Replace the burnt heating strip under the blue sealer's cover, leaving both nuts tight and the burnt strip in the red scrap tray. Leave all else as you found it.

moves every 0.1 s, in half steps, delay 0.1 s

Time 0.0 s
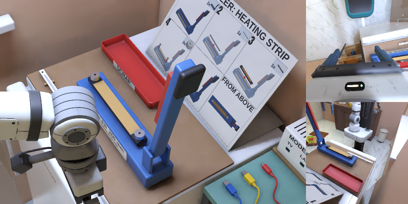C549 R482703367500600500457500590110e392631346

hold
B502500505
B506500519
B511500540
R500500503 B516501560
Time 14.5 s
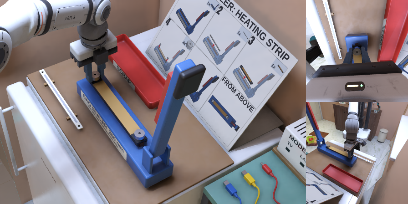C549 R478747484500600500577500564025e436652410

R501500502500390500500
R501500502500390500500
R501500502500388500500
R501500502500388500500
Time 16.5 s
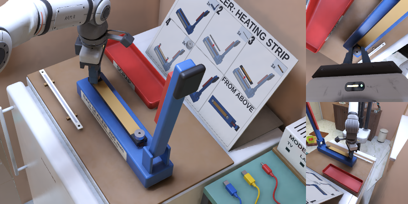C549 R479747484500600500495500400025e436652410

R498500501500390500500
R500500500498398501500
R500500500498434501500
R500500500500474500500
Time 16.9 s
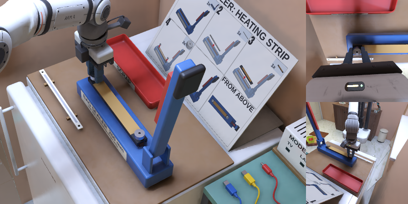C549 R479747484500600500566500425025e436652410

hold
hold
R500500500500500500515
R500500500500500500508
hold
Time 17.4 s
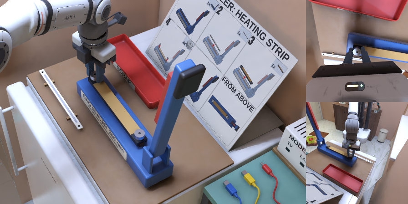C549 R479747484500600500574500433025e436652410

hold
R499498498500506500500
R499498498500544500500
R500500500500584500500
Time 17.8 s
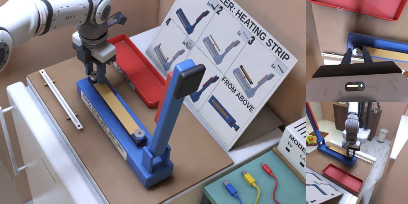C549 R479747484500600500573500432033e436652410

R500500500500606500500
R500500500500610500500
R500500500500610500500
R500500500500610500500
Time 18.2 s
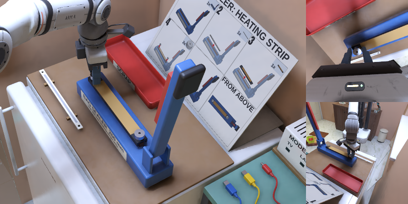C549 R479747484500600500515500401033e436652410

R500500500500610500500
R500498500500610500500
R498498501500610500500
R498500501500610500500
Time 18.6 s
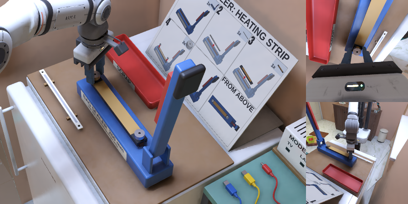C549 R479747484500600500440500420033e436652410

R500500500500610500500
R501500497500610500500
R501500497500610500500
R500500500498610501500
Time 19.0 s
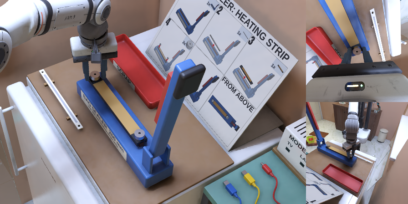C549 R479747484500600500401500486033e436652410

R500500500498610501500
R500500500500610500500
R500498500500610500500
R500498500500608500500
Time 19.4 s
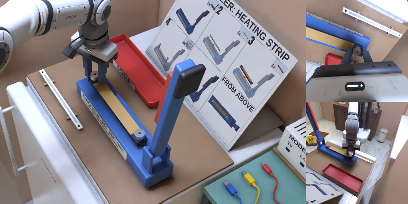C549 R479747484500600500421500561033e436652410

R500500500500608500500
R500500500500610500500
R500500500500610500500
R500500500500610500500
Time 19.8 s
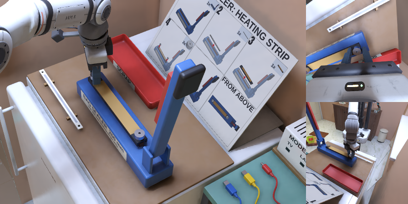C549 R479747484500600500487500599033e436652410

R498500501500610500500
R497498499500610500500
R500500500499610498500
R500498500499604498500
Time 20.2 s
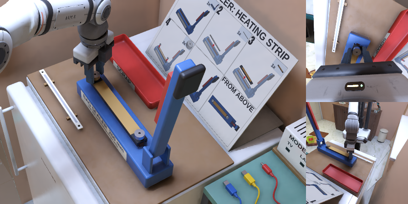C549 R478747484499600500561501579033e436652410

R500500500500566500500
R500498500500526500500
hold
R500500500500500500467
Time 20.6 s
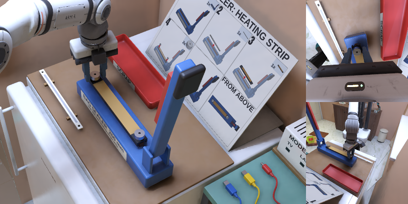C549 R478747484500600499592501540033e436652410

hold
R500500500
hold
hold
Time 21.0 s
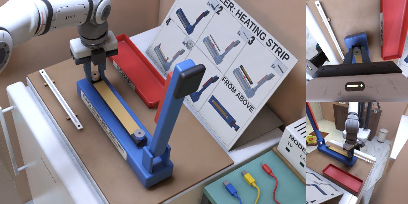C549 R478747484500600499592501540024e436652410

hold
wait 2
R500500500502456499500
R501500502502412499500
R502500499500390500500
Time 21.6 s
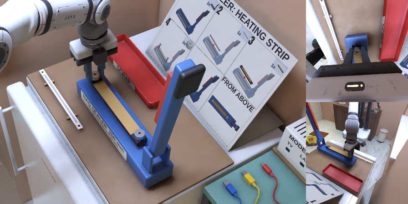C549 R478747484500600500581500558023e436652410

R503500501500390500500
R503500501500390500500
R503500501500390500500
R503500501500390500500
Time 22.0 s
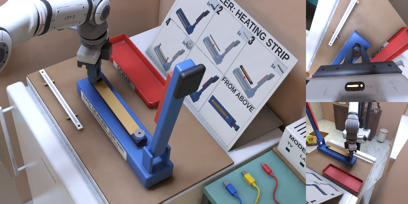C549 R478747484500600500516500599023e436652410

R503500501500390500500
R503500501500390500500
R501500502500390500500
R501500502500390500500
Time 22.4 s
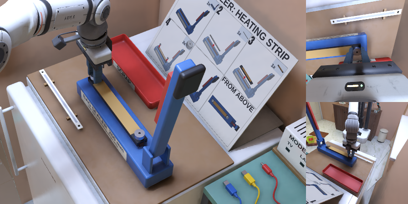C549 R478747484500600500441500581023e436652410

R502500503500390500500
R502500503500390500500
R499500503500390500500
R499500503500390500500
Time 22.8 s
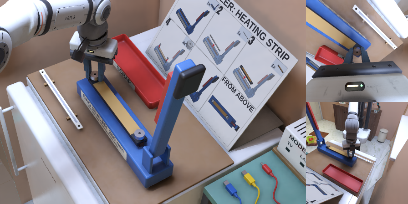C549 R479747484500600500401500515023e436652410

R499500503500390500500
R499500503500390500500
R499500503500390500500
R499500503500390500500
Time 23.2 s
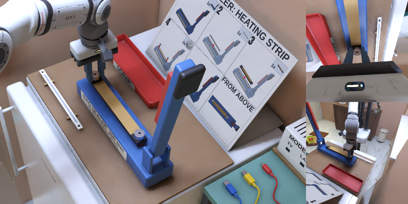C549 R479747484500600500419500441023e436652410

R498500504500390500500
R498500504500390500500
R497500502500390500500
R498500501500390500500
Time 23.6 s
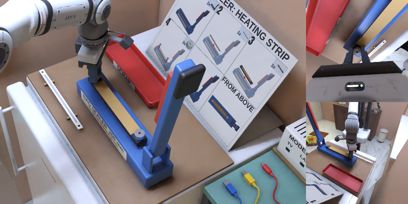C549 R479747484500600500485500401023e436652410

R498500501500390500500
R498500501500390500500
R498500501500396500500
R498500501500432500500
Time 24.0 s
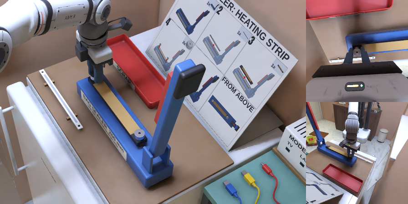C549 R479747484500600500560500420023e436652410

hold
hold
hold
R497500499500500500515
R497500499500500500510
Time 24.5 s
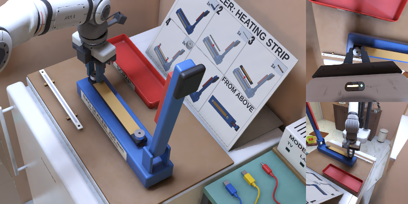C549 R479747484500600500575500433023e436652410

hold
R502500499
R502500499500524500500
R500500500500566500500
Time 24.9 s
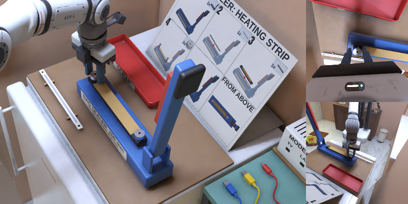C549 R479747484500600500575500434033e436652410

R500500500500598500500
R500500500500610500500
R500498500500610500500
R499498498500610500500
